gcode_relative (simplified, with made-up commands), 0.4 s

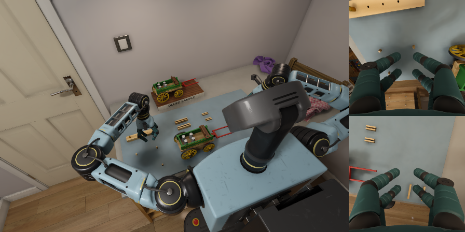R 401 -306 985, 34 6 -94, 17 -98 0, 24, tips 19 -20 131, 19 20 131, -19 20 131, -19 -20 131. L 450 245 919, -13 2 -99, -14 -99 0, 21, tips 19 19 131, 19 -19 131, -19 -18 131, -19 19 131. Base. Camera -101 240 1629, 66 -17 -74, -33 -94 -8

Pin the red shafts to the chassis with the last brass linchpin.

T2 G91 G1 X28.9 Y35.0 Z-9.6 A-0.1 B-0.2 C33.5 S21.3
